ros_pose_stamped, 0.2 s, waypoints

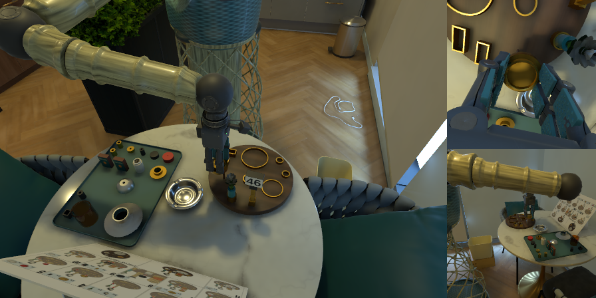R 682 -151 867, 0 -1 -100, 88 -48 0, 43. Camera 1170 -229 1431, -68 13 -72, 22 98 -3
pose: {position: {x: 0.6822, y: -0.1506, z: 0.8671}, orientation: {x: 0.859, y: 0.512, z: -0.003, w: 0.002}}
gripper: {position: 0.0426}

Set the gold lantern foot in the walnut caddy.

pose: {position: {x: 0.6959, y: -0.0994, z: 0.8628}, orientation: {x: 0.859, y: 0.513, z: 0.000, w: 0.001}}
gripper: {position: 0.0330}
